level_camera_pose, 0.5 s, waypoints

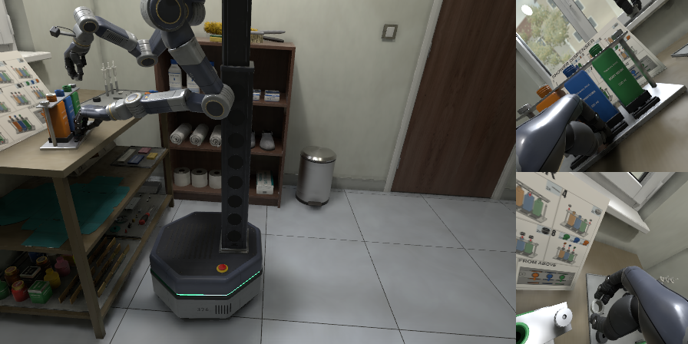R -707 256 1290, 0 100 0, -82 0 58, 22, tips 15 27 124, 24 64 125, 7 63 125, -10 41 62, -22 39 56. L -618 409 1103, -58 82 0, 82 58 1, 0, tips 12 -48 121, 21 -48 125, 4 -53 127, -12 -47 121, -28 -49 110. Base. Camera 1199, 2 45 89, 100 -5 0
R323564573500600500418500558022t500500500i500500500m500500500r500500500l500500500 L346602526442582500582558501000t500500500i500500500m500500500r500500500l500500500 B500500500

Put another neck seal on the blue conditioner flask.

R329553532500600500400500505007t500502500i500499499m500499499 L346603526443582500582557501000t504501501i500505499m500506497
